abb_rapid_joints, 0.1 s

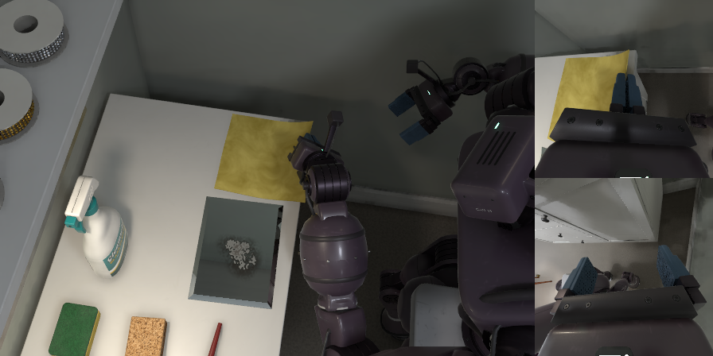R joints -36 25 33 144 -96 46 -26, 319 -388 793, 67 38 -64, 23 -92 -31, 94. L joints 61 0 -46 106 22 -67 151, 525 -264 840, 26 -80 -54, -90 0 -44, 2. Torso joints 107. Camera 544 427 1924, 4 -48 -88, -99 -15 3
T_ROB_R: MoveAbsJ [-35.6,25.5,32.9,143.8,-95.7,46.0,-26.4], vmax, fine, tool0;
T_ROB_R: g_MoveTo 94.0;
T_ROB_L: MoveAbsJ [61.3,0.4,-46.3,106.4,22.1,-66.8,150.6], vmax, fine, tool0;
T_ROB_L: g_MoveTo 2.0;
Set_torso [107.5];

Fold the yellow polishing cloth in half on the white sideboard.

T_ROB_R: MoveAbsJ [-35.5,25.5,32.8,143.7,-95.7,46.0,-26.3], vmax, fine, tool0;
T_ROB_L: MoveAbsJ [63.7,-0.3,-44.4,105.1,24.8,-69.7,152.1], vmax, fine, tool0;
T_ROB_L: g_MoveTo 0.2;
